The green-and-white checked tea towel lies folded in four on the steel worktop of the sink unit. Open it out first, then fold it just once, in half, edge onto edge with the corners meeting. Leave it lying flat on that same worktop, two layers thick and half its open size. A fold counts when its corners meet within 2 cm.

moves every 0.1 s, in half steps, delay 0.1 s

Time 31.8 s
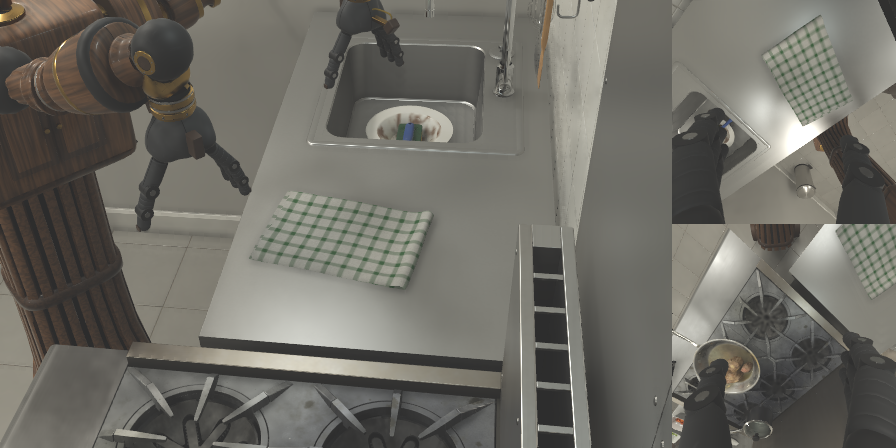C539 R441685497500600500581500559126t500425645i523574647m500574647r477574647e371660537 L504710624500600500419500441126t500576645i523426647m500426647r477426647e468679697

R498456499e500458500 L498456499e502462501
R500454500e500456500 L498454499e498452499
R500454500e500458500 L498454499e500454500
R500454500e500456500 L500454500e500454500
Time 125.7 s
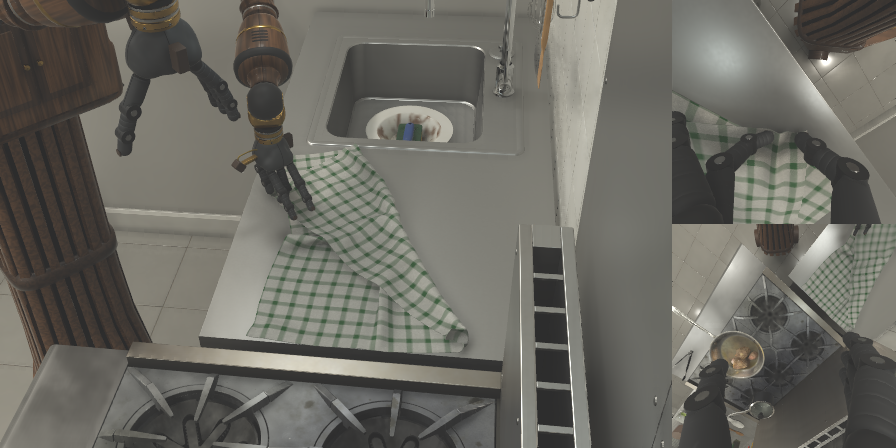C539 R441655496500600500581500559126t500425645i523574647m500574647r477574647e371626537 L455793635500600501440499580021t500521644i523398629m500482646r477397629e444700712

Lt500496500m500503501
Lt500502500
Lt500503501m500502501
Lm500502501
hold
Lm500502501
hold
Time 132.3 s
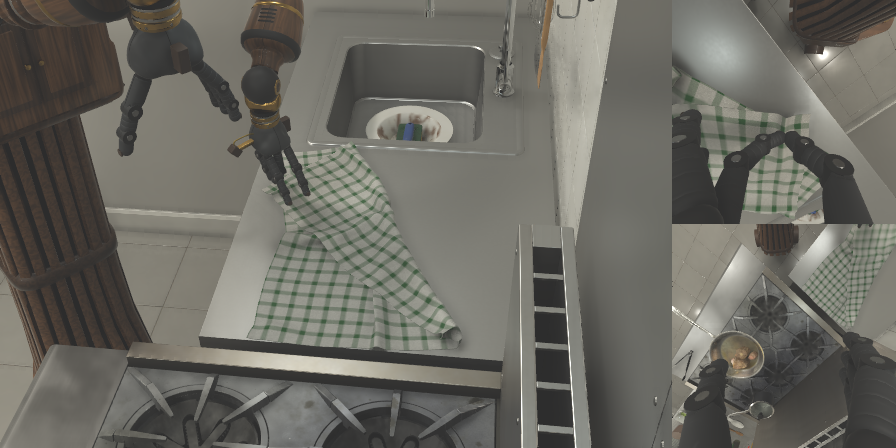C539 R441655496500600500581500559126t500425645i523574647m500574647r477574647e371625537 L455782636502600505442497581000t500509645i523408638m500495647r477408637e468672700

hold
hold
Lt500498498
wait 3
L499502502501500496500t500498499m500504498
L497504501502498492500t500503500i500497498m500497499r500497498
L494504500503498490500t500513501i500492494m500485501r500492494
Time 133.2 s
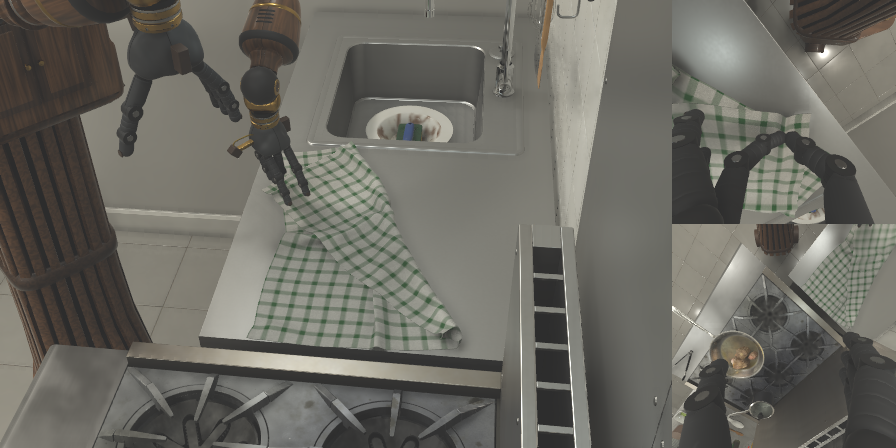C539 R441655496500600500581500559126t500425645i523574647m500574647r477574647e371625537 L455783636503600505442497581000t500510644i523409638m500495646r477409638e465676703

L494504500505498491500t500519501i500490492m500477501r500490492
L494506500505498491500t500518500i500491493r500491493
L496508499502498492500t500511500
L498510499
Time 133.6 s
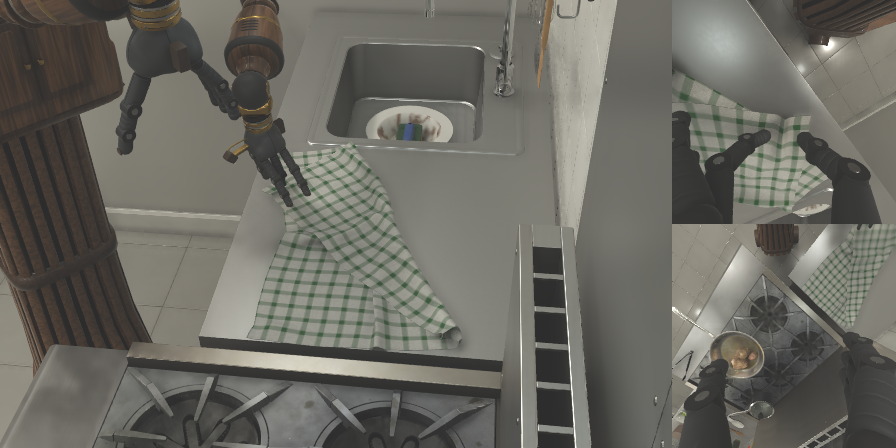C539 R441655497500600500581500559126t500425645i523574647m500574647r477574647e371625537 L454784636509599508440499580033t500526645i523399631m500475647r477399631e448697712

L500514500i500499499r500499499
L499514502501500498500
L497514501m500501500
hold
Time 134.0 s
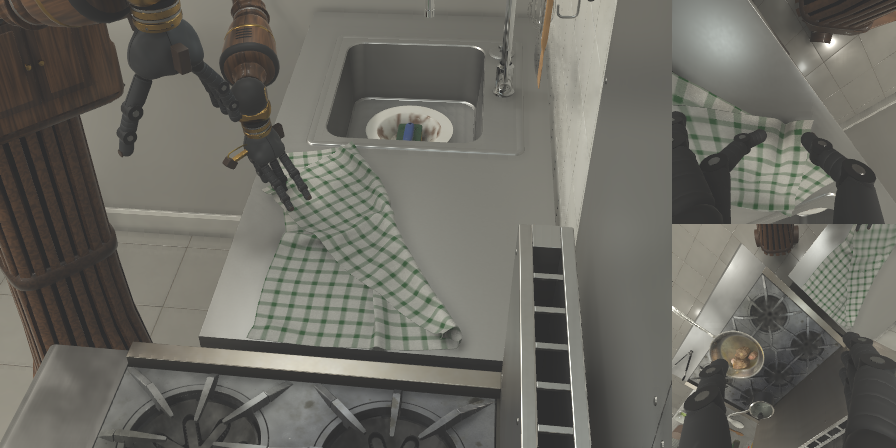C539 R441655496500600500581500559126t500425645i523574647m500574647r477574647e371625537 L454787636511599509440500580039t500529645i523398629m500472647r477398629e440704713

hold
L500500500
hold
L500508500
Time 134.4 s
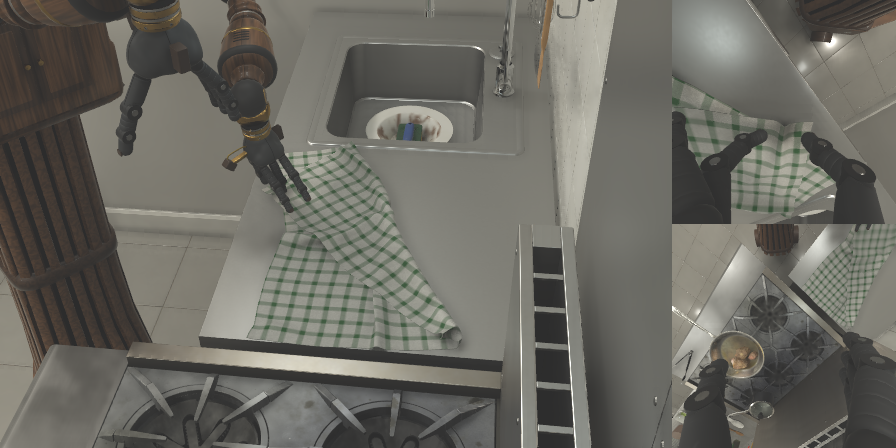C539 R441655496500600500581500559126t500425645i523574647m500574647r477574647e371625537 L454788636511599509440500580038t500529645i523398629m500473647r477398629e438707713

L500518500
L500522500
L500522500
L499514502
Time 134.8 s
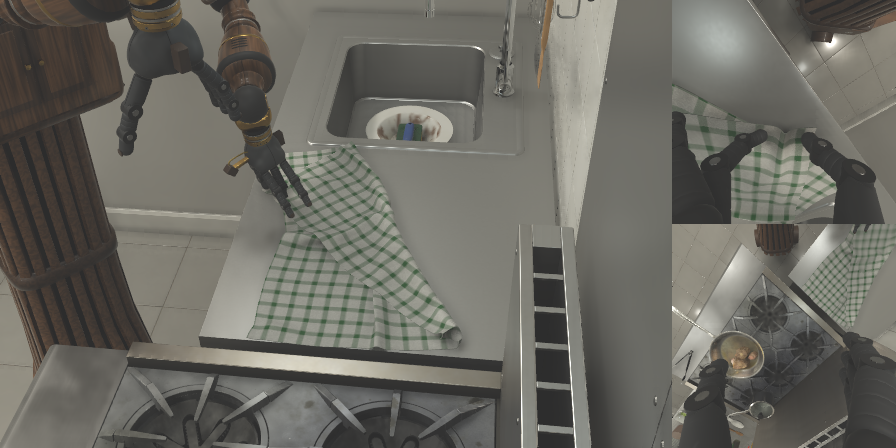C539 R441655496500600500581500559126t500425645i523574647m500574647r477574647e371625537 L454792636511599509440500580038t500529645i523398629m500473647r477398629e433711712

L497506501m500499500
hold
hold
Lt500497500m500501501
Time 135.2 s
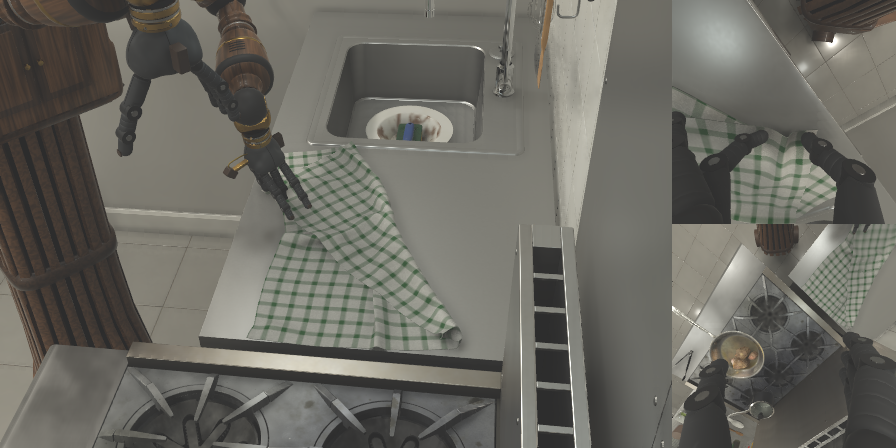C539 R441655496500600500581500559126t500425645i523574647m500574647r477574647e371625537 L454793636511599508440500580037t500529645i523398629m500474646r477398629e431713712

Lt500495500m500504501
hold
Lt500495500m500504501
Lt500495500m500504500
Lt500495500m500504500
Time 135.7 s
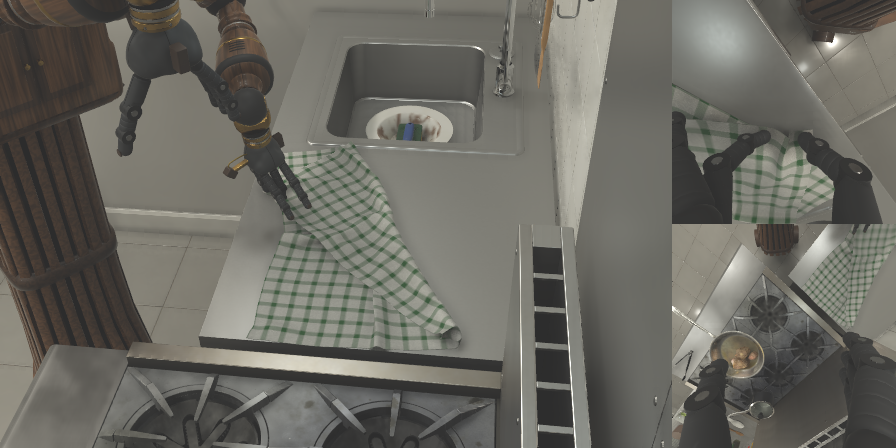C539 R441655496500600500581500559126t500425645i523574647m500574647r477574647e371625537 L454793636512599508440500580028t500524645i523398629m500478646r477398629e430713712

Lt500495500m500504500
Lt500495500
Lt500495500m500503501
L501504503t500495500m500503501
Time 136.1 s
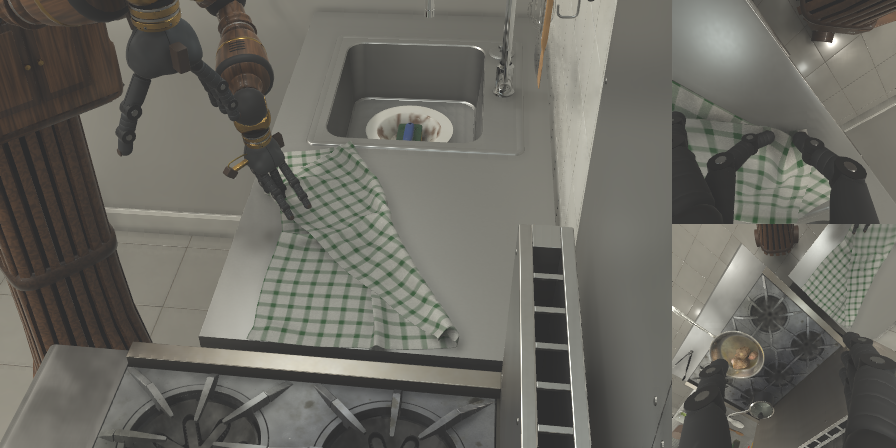C539 R441655496500600500581500559126t500425645i523574647m500574647r477574647e371625537 L454793636511599509440500580019t500519645i523398629m500482646r477398629e430714712

Lt500496500m500503501
Lt500496500m500504500
Lt500495500
Lm500503501
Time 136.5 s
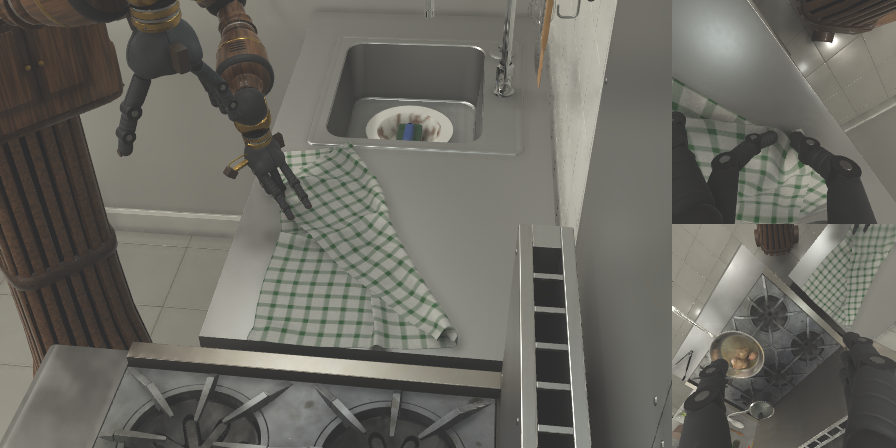C539 R441655496500600500581500559126t500425645i523574647m500574647r477574647e371625537 L454793636511599508440500580011t500514645i523398629m500486646r477398629e431713712

Lt500496500m500503501
Lt500496500m500503501
Lt500496500m500504500
Lt500496500
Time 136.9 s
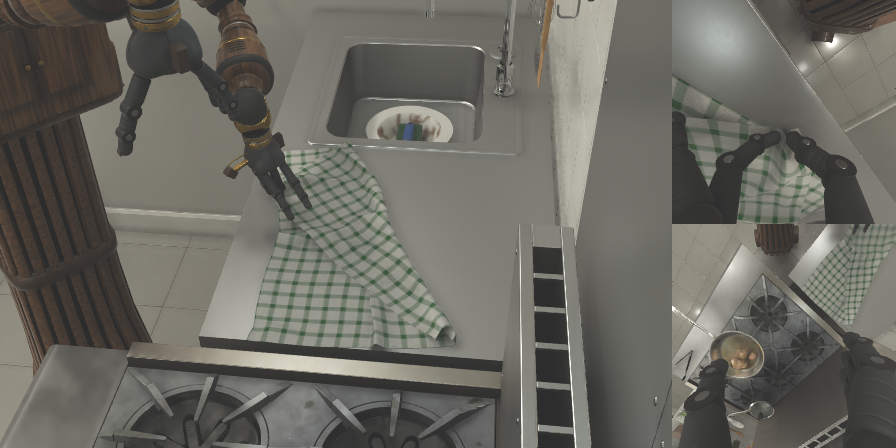C539 R441655496500600500581500559126t500425645i523574647m500574647r477574647e371625537 L454793636511599508440500580003t500510645i523398629m500489646r477398629e431713712

Lt500495500m500504500
hold
Lt500495500m500499500
Lt500493497i500501501m500510496r500501501
Lt500485492i500504503m500523489r500504503
Lt500478487i500506505m500534480r500506505
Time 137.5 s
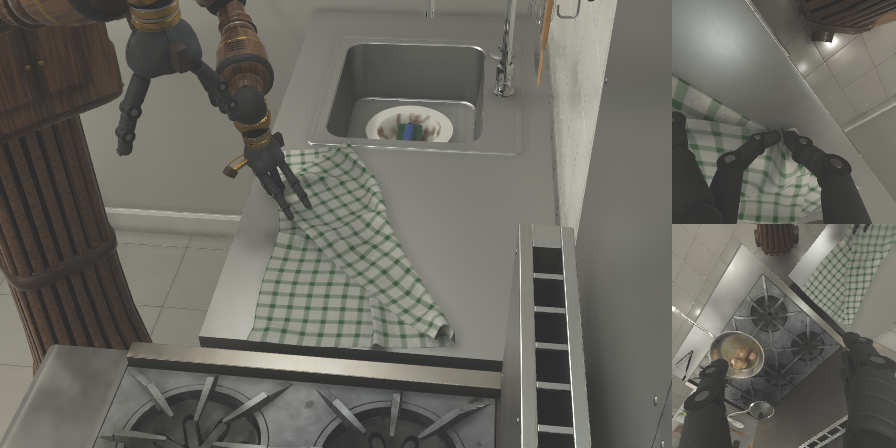C539 R441655496500600500581500559126t500425645i523574647m500574647r477574647e371625537 L454792636511599509440500580001t500507646i523398629m500489646r477398629e431713712

Lt500478487i500506505m500534480r500506505
Li500506505r500506505
Li500506505m500533480r500506505
Li500507505r500507505
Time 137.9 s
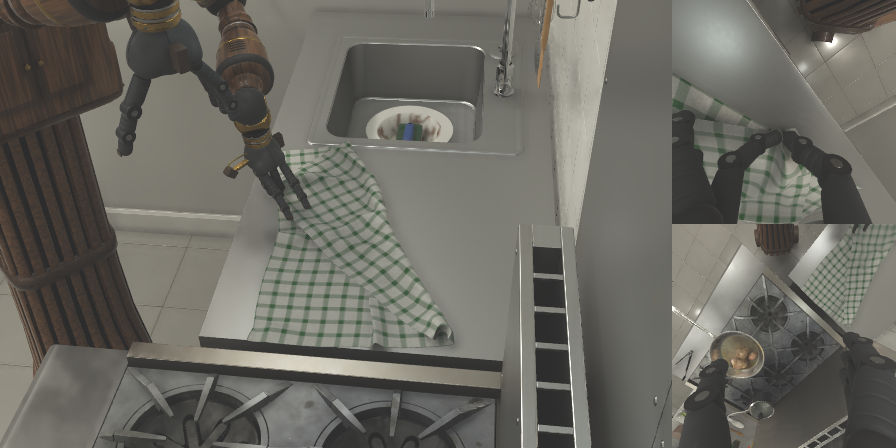C539 R441655496500600500581500559126t500425645i523574647m500574647r477574647e371625537 L454792636511599509440500580000t500507645i523404634m500490646r477404634e431713712

Li500507504r500507504
Li500507504r500507504
Li500507504r500507504
Li500507504r500507504
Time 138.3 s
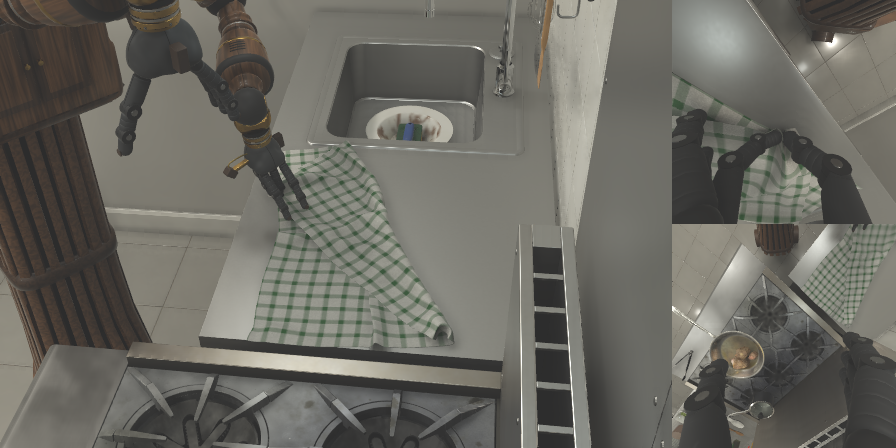C539 R441655496500600500581500559126t500425645i523574647m500574647r477574647e371625537 L454793636511599509440500580000t500507645i523412640m500490646r477412640e431713712

Li500507504r500507504
Li500506503r500506503
hold
Li500503501r500503501
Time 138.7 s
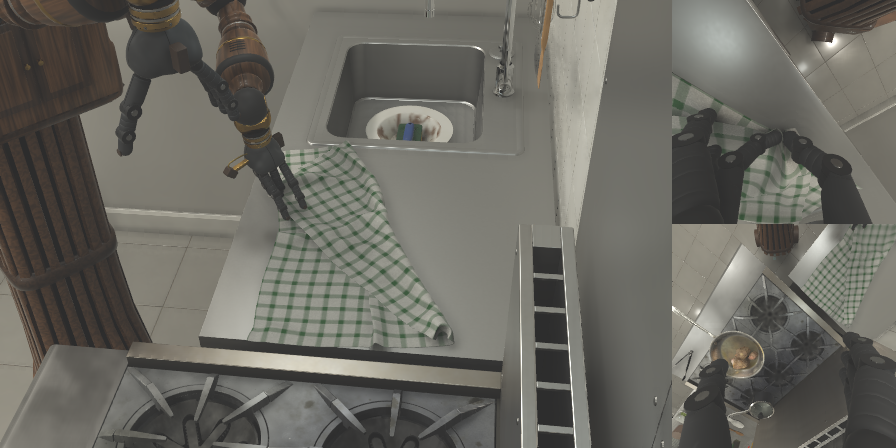C539 R441655496500600500581500559126t500425645i523574647m500574647r477574647e371625537 L454792636511599509440500580000t500507645i523420644m500490646r477420644e431713712

hold
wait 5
L503486503504500499500
L508466502508502496500
L525454502511506493500t500480488m500530483
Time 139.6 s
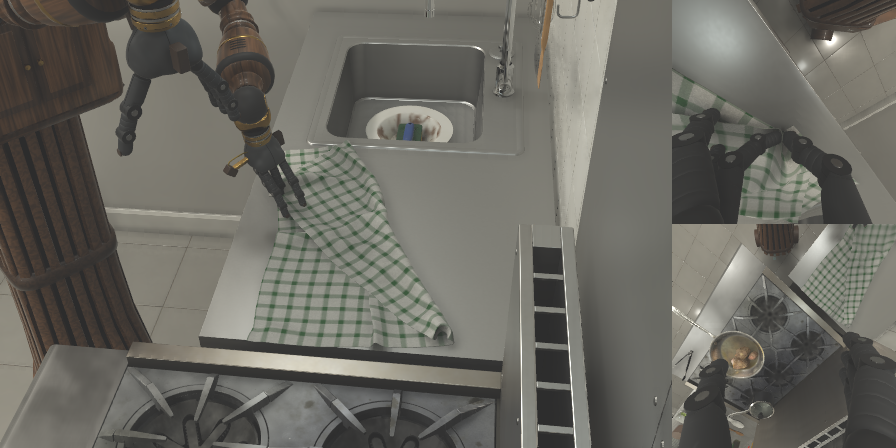C539 R441655496500600500581500559126t500425645i523574647m500574647r477574647e371625537 L454790636512599510440499580000t500507645i523422645m500490646r477423645e432713712

L542448505514508488500t500486493i500502501m500522490r500501501
L553446506514506483500t500489495m500516493
L551450506514504483500i500501501r500501500
L532468504510502489500
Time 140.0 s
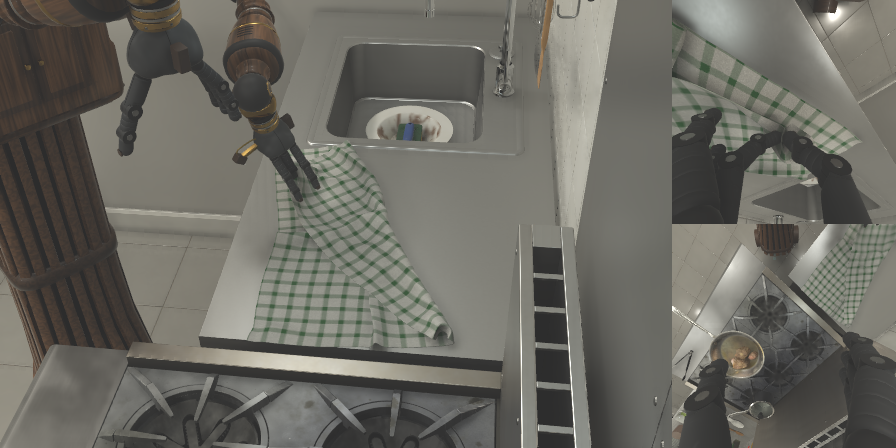C539 R441655496500600500581500559126t500425645i523574647m500574647r477574647e371625537 L464779637523596519444497583000t500507645i523424646m500490646r477423646e443705710

Li500499500r500499499
hold
hold
hold
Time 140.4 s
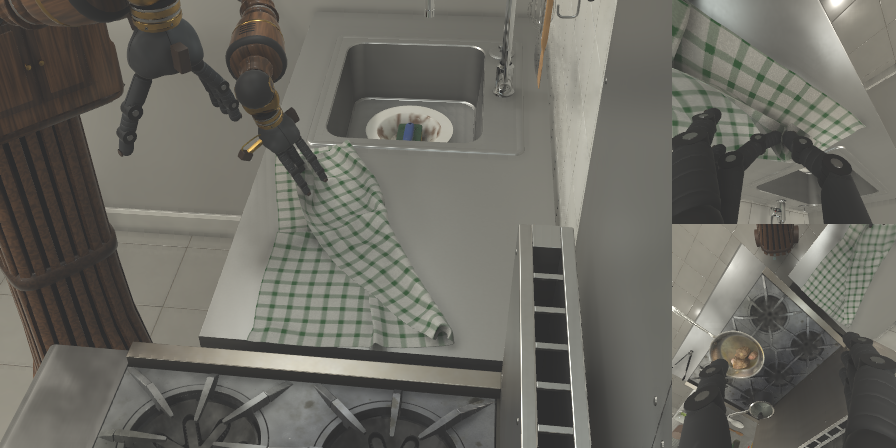C539 R441655496500600500581500559126t500425645i523574647m500574647r477574647e371625537 L467776638526594522444496583000t500507645i523423646m500490646r477423645e446704709

hold
hold
hold
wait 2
L532478512513508500500
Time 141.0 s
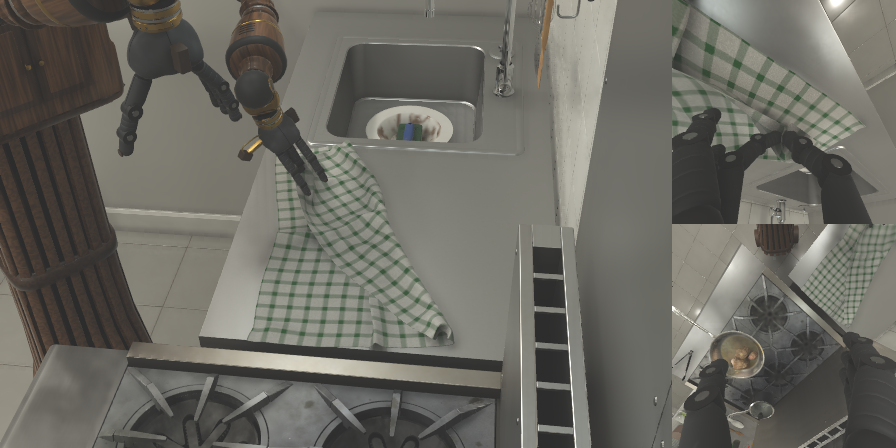C539 R441655496500600500581500559126t500425645i523574647m500574647r477574647e371625537 L467776638526594522444496583000t500507645i523423646m500490646r477423645e446704709

L565456521527516500500
L579448521531516502500
L579450523528512503500t500488494m500518492
L580452526526508504500t500489495m500516493
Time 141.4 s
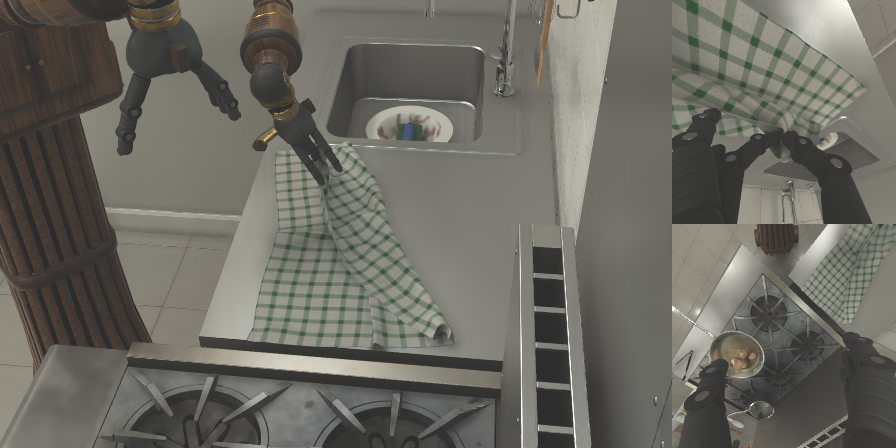C539 R441655496500600500581500559126t500425645i523574647m500574647r477574647e371625537 L478769641528590534452483586000t500507645i523423646m500490646r477423645e455696705

L580456526523506505500
L582460526519504506500
L586466526515502507500
L589474524508500509500
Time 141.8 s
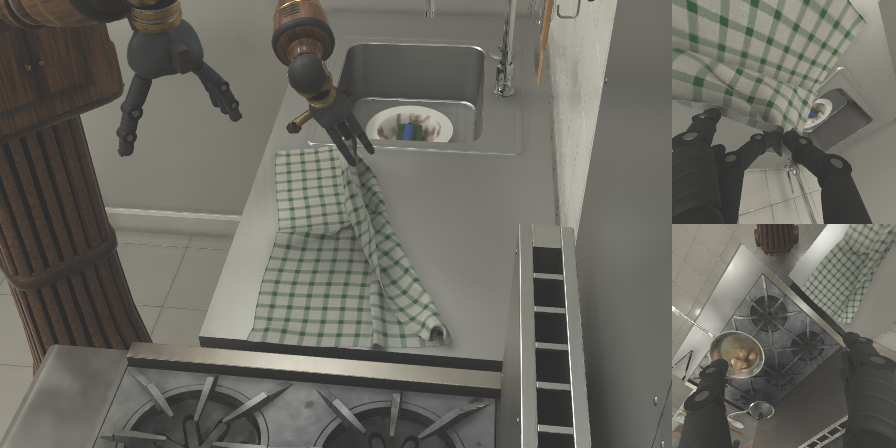C539 R441655496500600500581500559126t500425645i523574647m500574647r477574647e371625537 L496759647526584548457466584000t500507645i523423646m500490646r477423645e464687700

L591480525503500509500t500488494m500518492
L593486526499500508500t500489495m500516493
L591492525494502506500t500488494m500518492
L590502527488502505500t500486493m500521490
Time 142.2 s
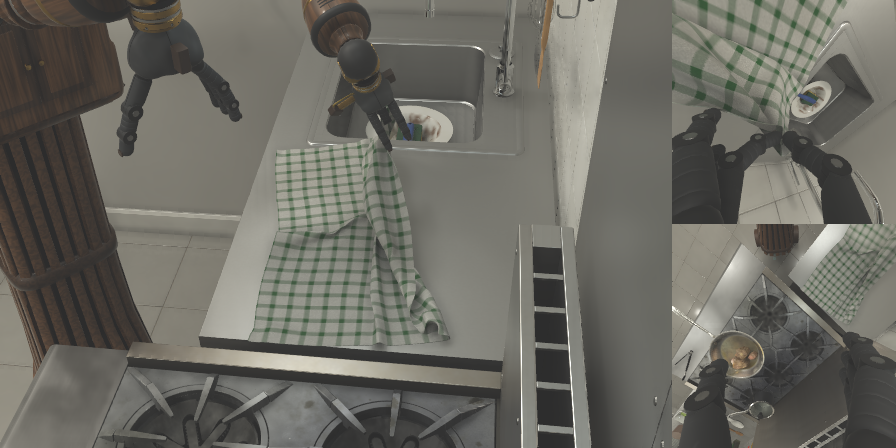C539 R441655496500600500581500559126t500425645i523574647m500574647r477574647e371625537 L517755653520584550460460582000t500508645i523423646m500490646r477423645e467685697

L590512527484504503500t500484491m500524487
L586528526481506500500t500482490m500527485
L582540524480506498500t500479488m500530482
L581546524478506497500t500478487m500533480
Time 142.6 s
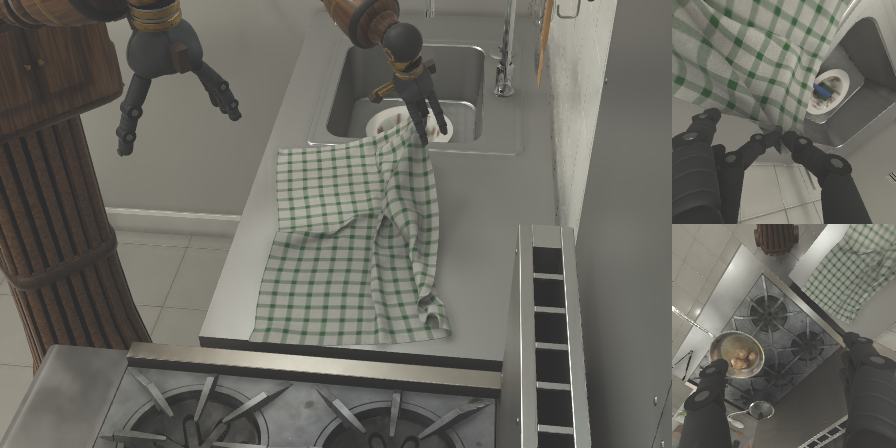C539 R441655496500600500581500559126t500425645i523574647m500574647r477574647e371625537 L536757658517590540463468587000t500507645i523423646m500491646r477423645e467688695

L577550523478508495500
L571552521482508492500
L562550516482508490500
L549544511485510493500
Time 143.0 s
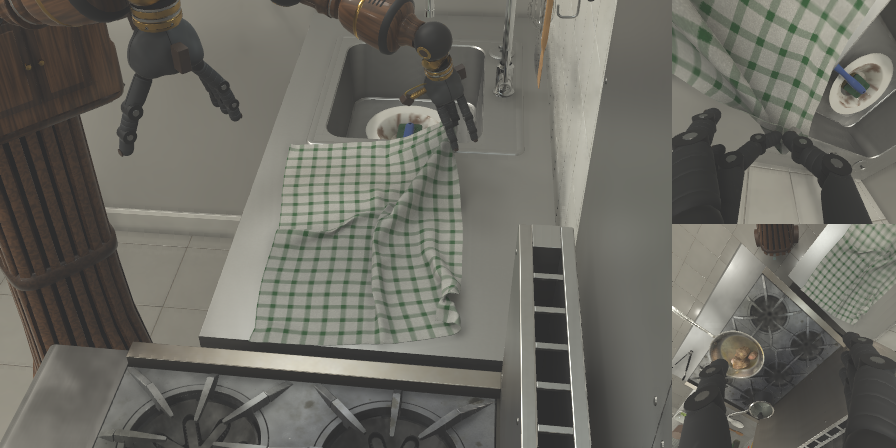C539 R441655496500600500581500559126t500425645i523574647m500574647r477574647e371625537 L553768663520595525467483593000t500507645i523423646m500491646r477423645e467698689

L537538510489510496500
L532536506490508497500
L530536505492508498500
L528538505493508496500
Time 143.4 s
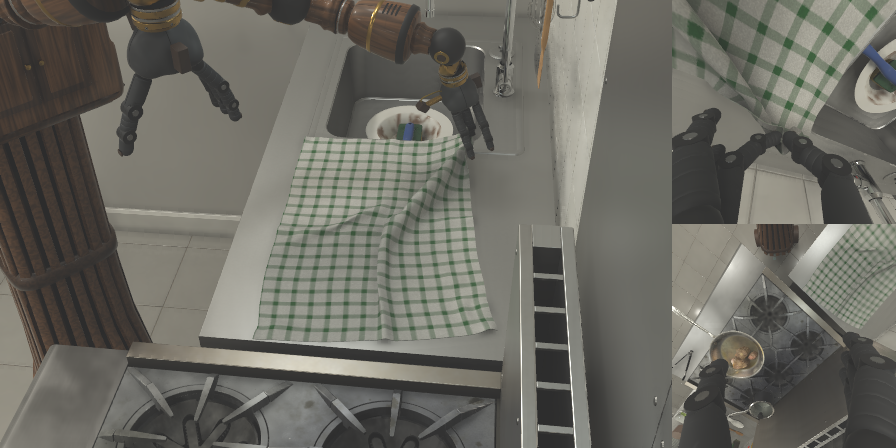C539 R441655496500600500581500559126t500425645i523574647m500574647r477574647e371625537 L563777665524596514473493596000t500507645i523423646m500491646r477423645e468704680

L528538505494508494500t500478487
L527538507496508492500
L525534506499508491500
L514522502
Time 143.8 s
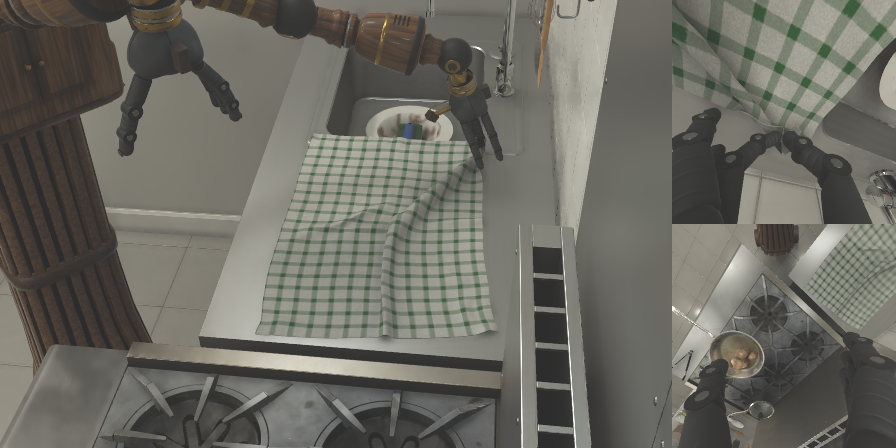C539 R441655496500600500581500559126t500425645i523574647m500574647r477574647e371625537 L569786667528596507479499598000t500507645i523423646m500491646r477423645e471706669

L504506499
Lt500480489m500530483
Lt500486493i500501500m500522490r500501501
Lt500490495m500516493
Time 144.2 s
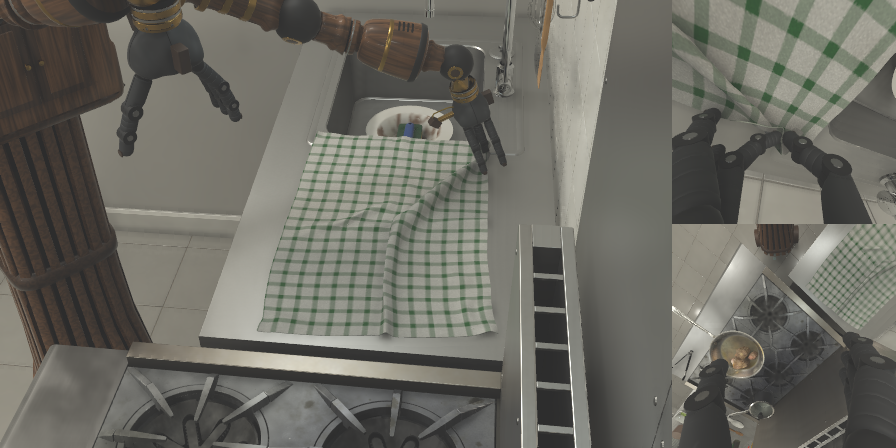C539 R441655496500600500581500559126t500425645i523574647m500574647r477574647e371625537 L571789667530595507481499598000t500507645i523423646m500490646r477423645e472705664

hold
Lt500492496i500497499m500513494r500498499
Lt500505499i500487493m500501498r500487493
Lt500518500i500486492m500486500r500480488
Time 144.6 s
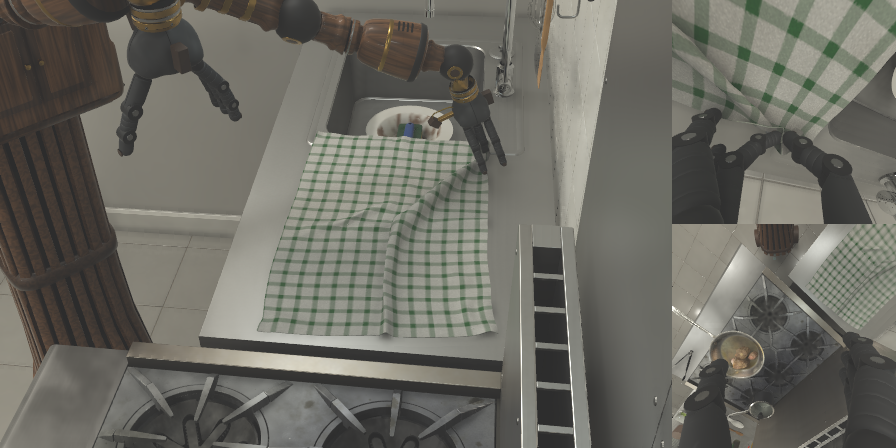C539 R441655496500600500581500559126t500425645i523574647m500574647r477574647e371625537 L571789667530595507481499598000t500508645i523422645m500490646r477423645e472705664

Lt500523500i500478485m500481500r500484490
Li500484489m500481501r500487491
Li500488491r500491494
hold
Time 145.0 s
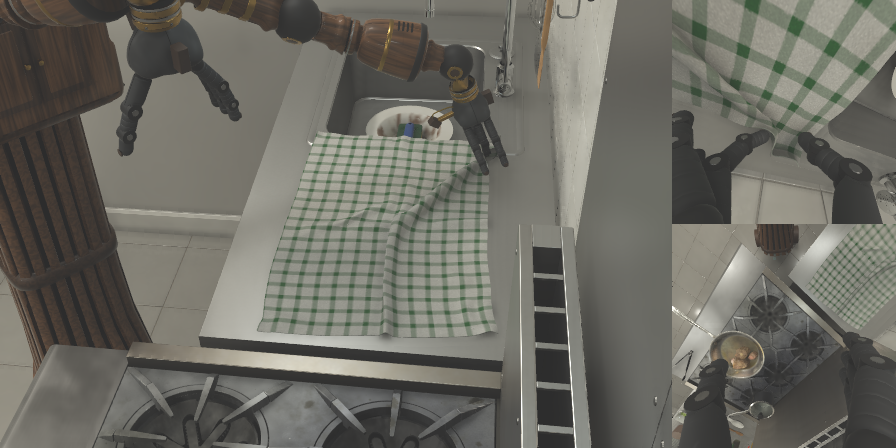C539 R441655496500600500581500559126t500425645i523574647m500574647r477574647e371625537 L571789667530595507481499598036t500527645i523400632m500473646r477403634e472705664

Lt500502500m500499500r500496496
Lr500498498
hold
L500484500499498502500
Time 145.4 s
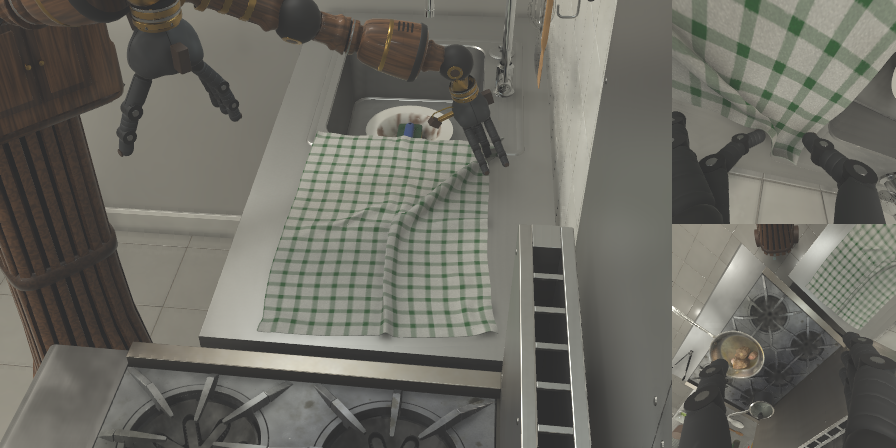C539 R441655496500600500581500559126t500425645i523574647m500574647r477574647e371625537 L571789667530595507481499598042t500531645i523398629m500471646r477398629e472705664

L498458499498496506500
L490440493499494510500
L477438480498494514500
L459446464496494520500
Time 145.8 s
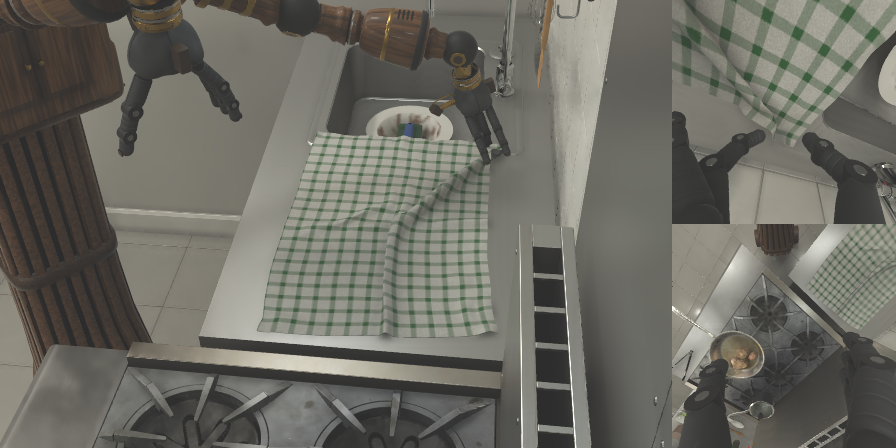C539 R441655496500600500581500559126t500425645i523574647m500574647r477574647e371625537 L570779665525597507477499597042t500531645i523397629m500471646r477397629e472704669

L445458449496496526500
L436468437495498528500
L435470433496500526500
L433470434496500524500
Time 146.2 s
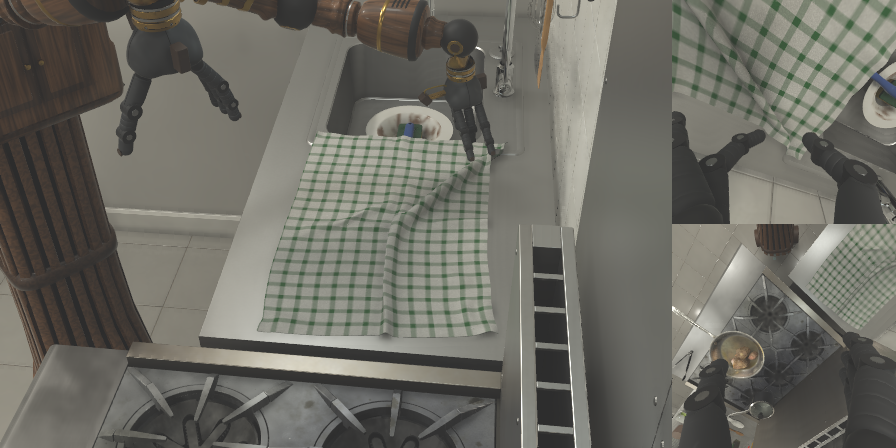C539 R441655496500600500581500559126t500425645i523574647m500574647r477574647e371625537 L557771653507600505475497597042t500531645i523397629m500471646r477397629e471703674

L433470434495500523500
L433470434495502522500
L433470434495504522500
L433472434496504520500
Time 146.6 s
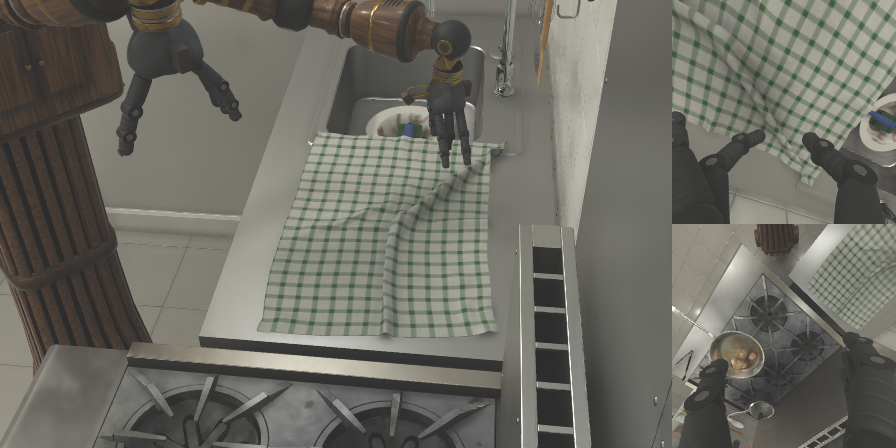C539 R441655496500600500581500559126t500425645i523574647m500574647r477574647e371625537 L542764639492600502477496597042t500531645i523397629m500471646r477397629e470704675

L433472432496504520500
L448478447497504516500
L477488474
hold
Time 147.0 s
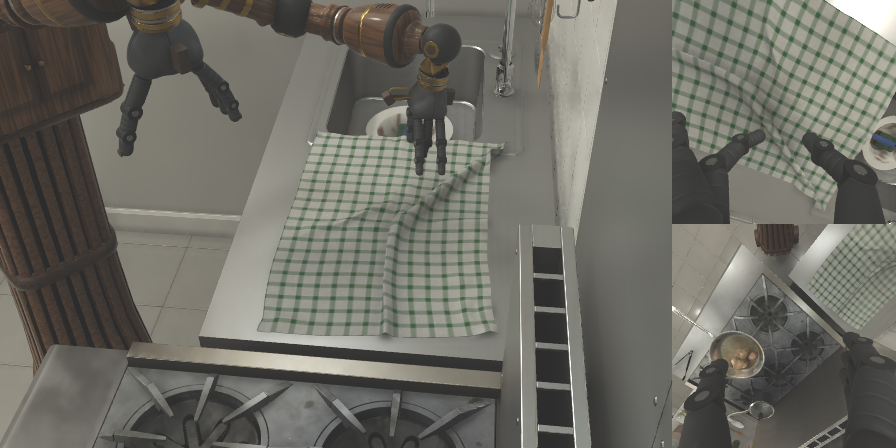C539 R441655496500600500581500559126t500425645i523574647m500574647r477574647e371625537 L530759627480598501481495598042t500531645i523397629m500471646r477397629e469706673

hold
L499500502
L477508495503506499500t500509500m500492500
L436522484510518495500t500517500m500483500
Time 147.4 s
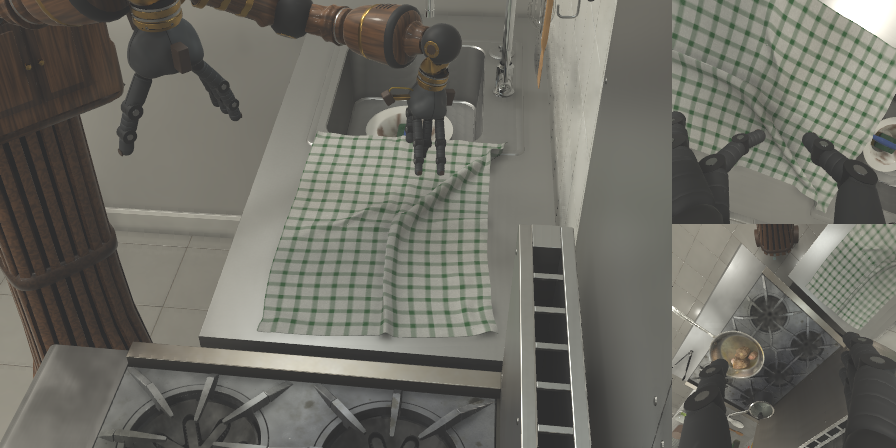C539 R441655496500600500581500559126t500425645i523574647m500574647r477574647e371625537 L529759627480598501481495598042t500531645i523397629m500471646r477397629e469707673

L407532476516526490500t500524500m500476500
L399534476512526489500t500525500m500475500
L400534476506524489500t500519500
L402536479501522490500t500512499
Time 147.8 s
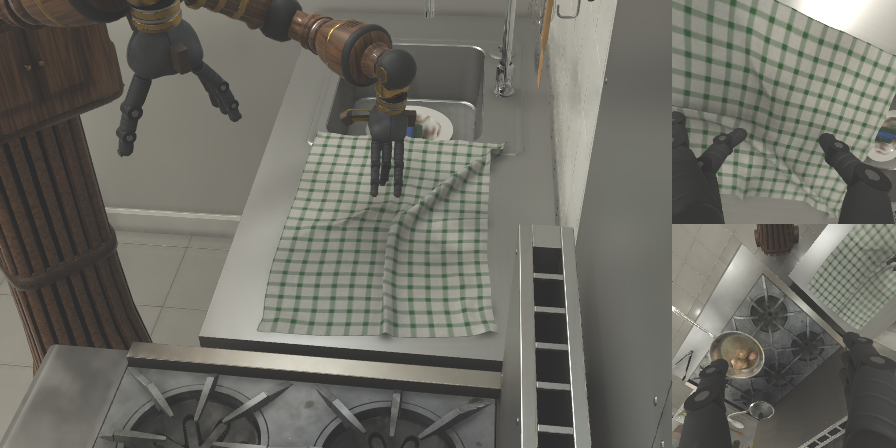C539 R441655496500600500581500559126t500425645i523574647m500574647r477574647e371625537 L510766622489599513499487599090t500554646i523397629m500446647r477397629e463712680

L402536479497522491500
L402536479494520492500
L402536479491516495500
L402536479488514498500t500501500
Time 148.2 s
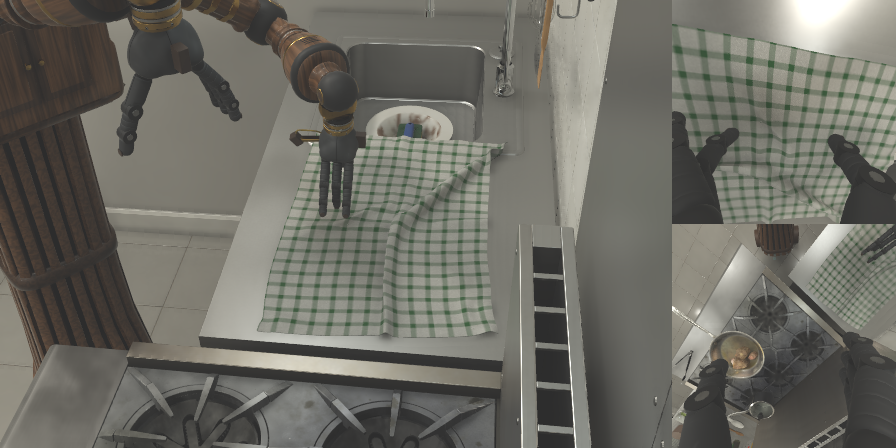C539 R441655496500600500581500559126t500425645i523574647m500574647r477574647e371625537 L488775617498599511514489598103t500561645i523397629m500440647r477397629e454718687

L414538481485510500500
L431546486485504500500
L454552492489500501500
L482552496
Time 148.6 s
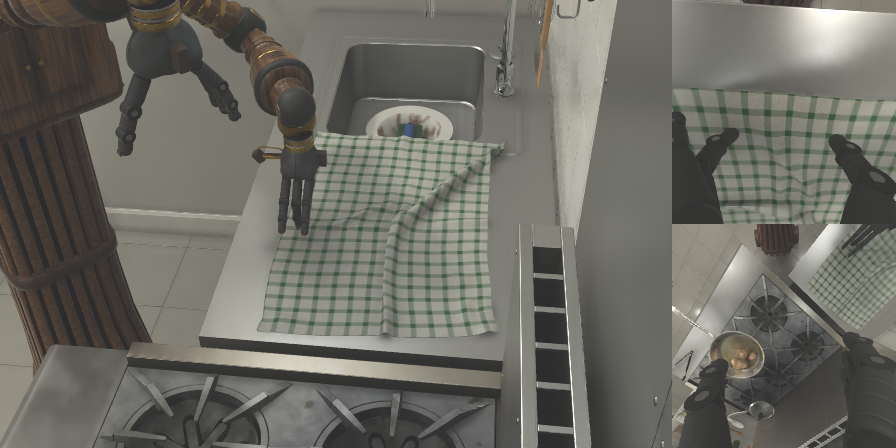C539 R441655496500600500581500559126t500425645i523574647m500574647r477574647e371626537 L471784613500600501519499598104t500562645i523397629m500440647r477397629e441725692

L498544499
L501532498
L500520500
hold
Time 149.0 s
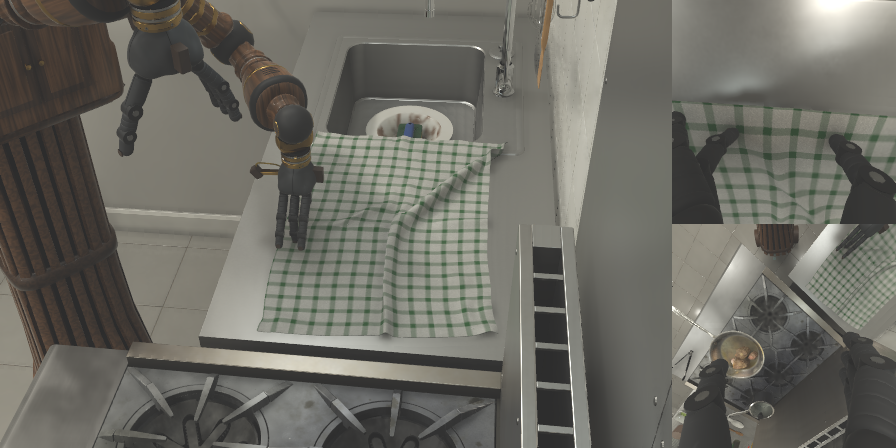C539 R441655496500600500581500559126t500425645i523574647m500574647r477574647e371625537 L470793613499600500519500598105t500562645i523397629m500440646r477397629e434731691

L493504502
L482504498
L473504498500498500500
L469504498
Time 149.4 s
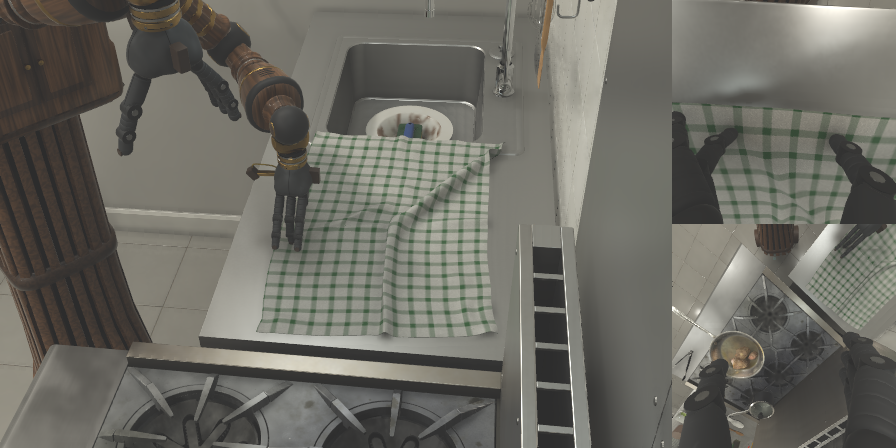C539 R441655496500600500581500559126t500425645i523574647m500574647r477574647e371625537 L467793612500600500519500598106t500563645i523397629m500439646r477397629e432732690

L469504498502496501500
L469504498m500501501
L469504498
L469504498502498501500
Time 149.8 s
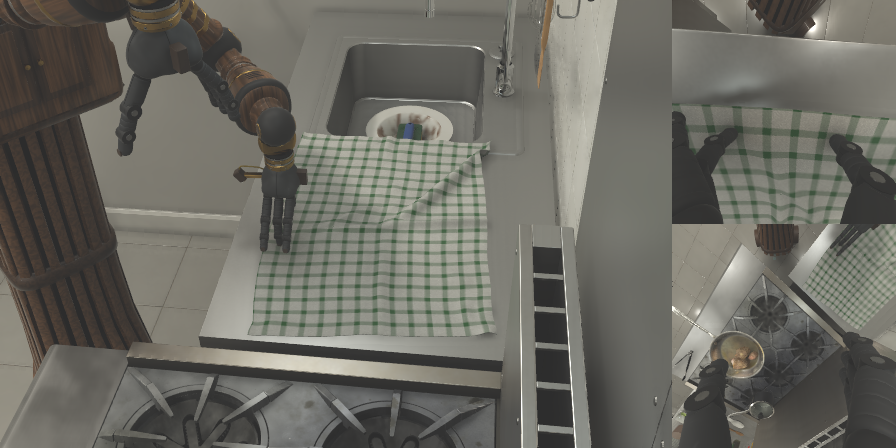C539 R441655496500600500581500559126t500425645i523574647m500574647r477574647e371625537 L461793612500600500517500599106t500563645i523397629m500438646r477397629e427734690

L477504501t500499501
L487504502m500502501
L495496503
L499482502m500503501
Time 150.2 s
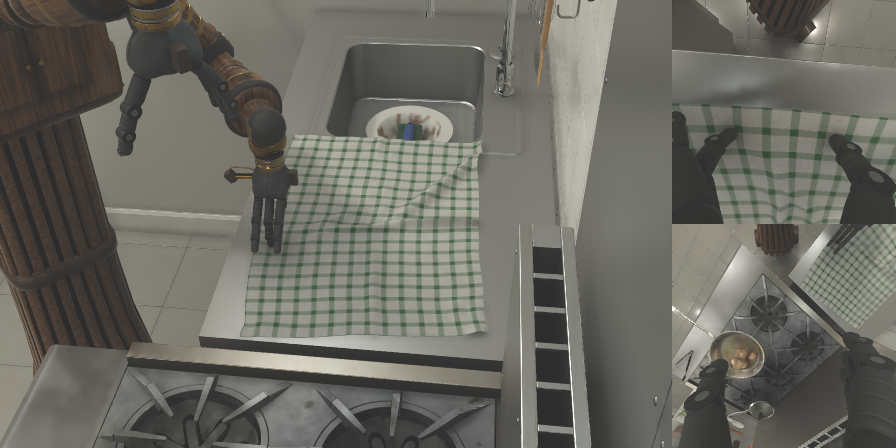C539 R441655496500600500581500559126t500425645i523574647m500574647r477574647e371625537 L457793611500600500516500599106t500562645i523397629m500439647r477397629e423736690

L500470500
L500466500t500496501i500502502m500506501r500502502
L508460501501500496500t500501499i500500501m500498499r500500501
L527452502503504490500t500501499m500498499
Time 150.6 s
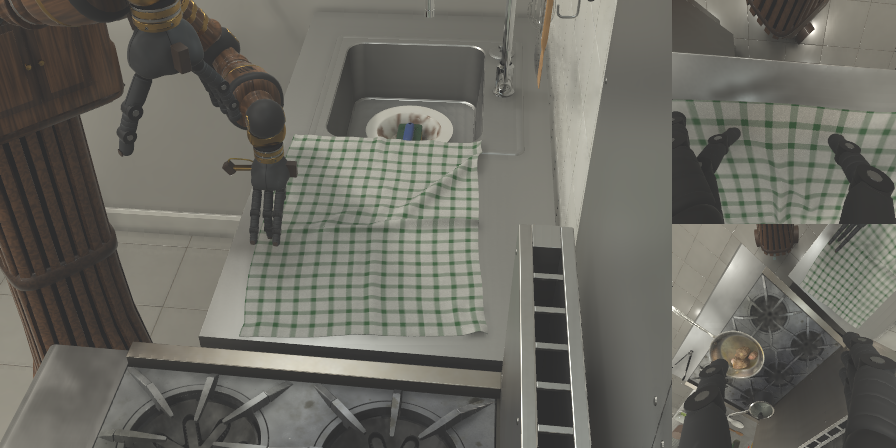C539 R441655496500600500581500559126t500425645i523574647m500574647r477574647e371625537 L457787611500600501516499599100t500561646i523398630m500443648r477398629e426735691

L538446500504506487500
L542446499505504485500
L534460500504504489500i500499499r500499499
L515480500i500498498r500498498
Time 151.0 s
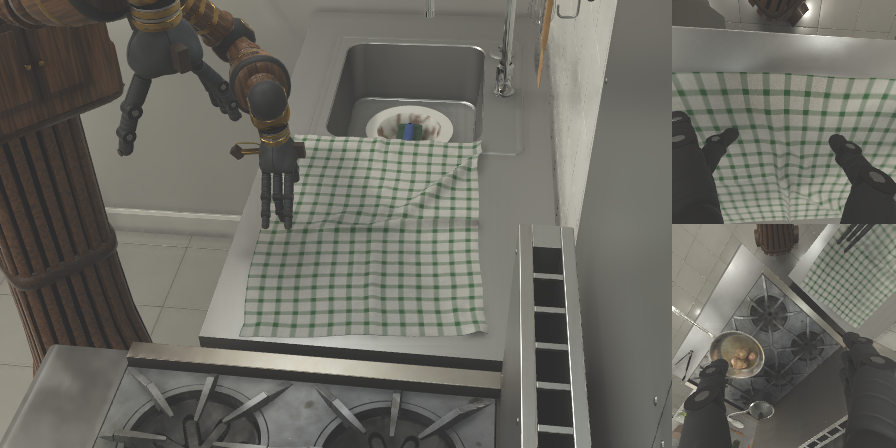C539 R441655496500600500581500559126t500425645i523574647m500574647r477574647e371625537 L465775611510599503519495598105t500562645i523399631m500440647r477399631e435730691

hold
hold
hold
hold
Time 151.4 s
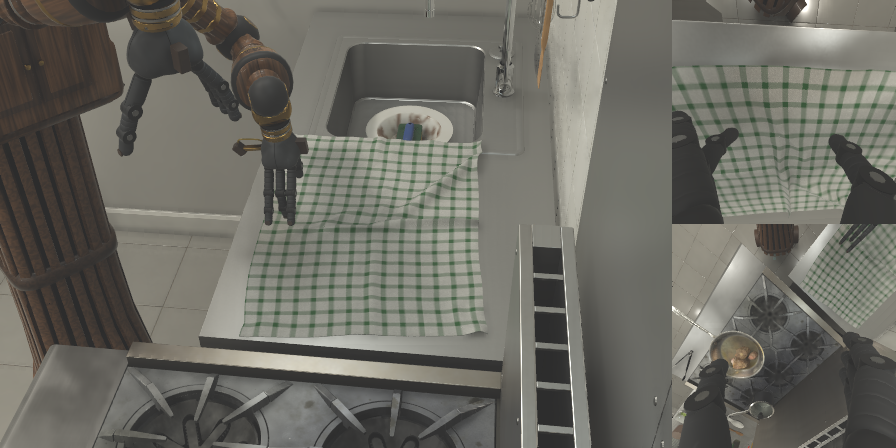C539 R441655496500600500581500559126t500425645i523574647m500574647r477574647e371625537 L466774611511599504520494598105t500562645i523399631m500440647r477399631e437729691

L534504471496502499500t500496500i500498498m500504500r500498498
L566508444493506496500t500488500m500512500
L578508433493508496500m500512500
L579508431493510496500t500491500m500512500r500498498
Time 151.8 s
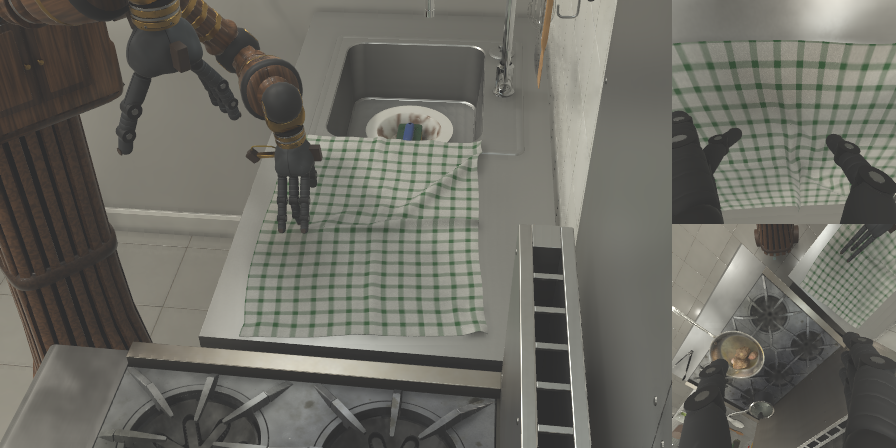C539 R441655497500600500581500559126t500425645i523574647m500574647r477574647e371625537 L476775604513599500522497597092t500556645i523400631m500446647r477399631e438732684

L579506431494510494500t500494500m500505500
L578506435496508494500t500495500m500505500
L575506436495508496500t500494500m500504500
L576506434496510494500t500502500i500498498m500506500r500498498
